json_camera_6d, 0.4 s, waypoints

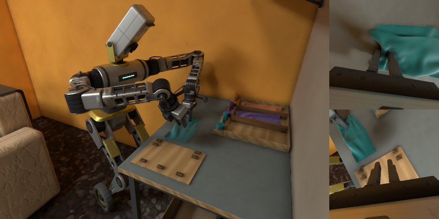R 71 58 829, 39 60 70, 69 31 -66, 18. L 142 57 1180, -2 92 40, -47 35 -81, 21. Base. Camera 1321, -1 -90 -44
{"right": {"position": [0.071, 0.058, 0.829], "rotation": [0.613, -0.735, 0.290, 0.687, 0.315, -0.655], "gripper": 0.018}, "left": {"position": [0.142, 0.057, 1.180], "rotation": [0.881, 0.203, -0.428, -0.473, 0.345, -0.810], "gripper": 0.021}, "base": [0.000, 0.000, 0.000]}

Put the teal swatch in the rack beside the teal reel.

{"right": {"position": [0.071, 0.058, 0.829], "rotation": [0.613, -0.735, 0.290, 0.687, 0.315, -0.655], "gripper": 0.018}, "left": {"position": [0.138, 0.061, 1.177], "rotation": [0.881, 0.203, -0.428, -0.473, 0.345, -0.810], "gripper": 0.011}, "base": [0.000, 0.000, 0.000]}
